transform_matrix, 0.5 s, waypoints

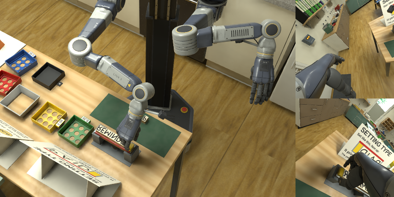R 615 -46 107, 0 0 -100, 91 -42 0, 23, tips 15 20 124, 15 73 125, 7 43 71, -10 41 61, -22 41 55. L 422 398 299, 0 0 -100, -100 0 0, 96, tips 15 12 123, 21 -106 124, 4 -106 125, -13 -107 122, -28 -104 102. Base. Camera 1327 100 1408, -59 -7 -81, -13 99 1
right matrix: 0.423 0.906 -0.001 0.615 0.906 -0.423 0.002 -0.046 0.001 -0.002 -1.000 0.107; gripper: 0.023; thumb: 0.015 0.020 0.124; index: 0.015 0.073 0.125; middle: 0.007 0.043 0.071; ring: -0.010 0.041 0.061; little: -0.022 0.041 0.055
left matrix: 0.000 -1.000 -0.003 0.422 -1.000 0.000 0.001 0.398 -0.001 0.003 -1.000 0.299; gripper: 0.096; thumb: 0.015 0.012 0.123; index: 0.021 -0.106 0.124; middle: 0.004 -0.106 0.125; ring: -0.013 -0.107 0.122; little: -0.028 -0.104 0.102
base: 0.000 0.000 0.000

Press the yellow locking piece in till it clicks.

right matrix: 0.423 0.906 -0.002 0.596 0.906 -0.423 0.001 -0.036 0.000 -0.003 -1.000 0.108; gripper: 0.024; index: 0.015 0.074 0.125; middle: 0.007 0.044 0.074; ring: -0.010 0.041 0.065; little: -0.021 0.041 0.059
left matrix: 0.000 -1.000 -0.002 0.422 -1.000 0.000 0.002 0.398 -0.002 0.002 -1.000 0.300
